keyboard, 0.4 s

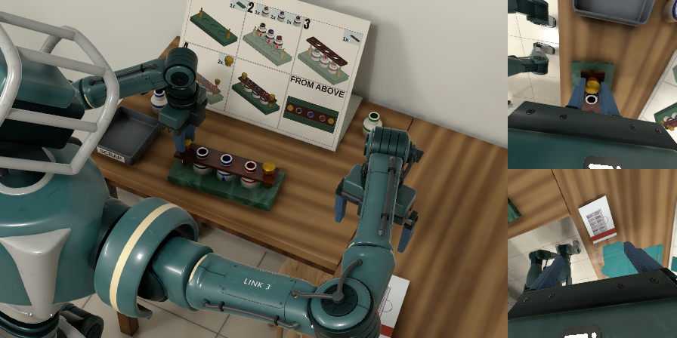R 224 1170 879, 0 100 0, 85 0 -52, 110. L -122 1322 1223, -1 100 -1, 51 1 86, 26. Base. Camera 1412, 1 76 65, 100 -2 0

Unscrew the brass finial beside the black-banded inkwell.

L> z15
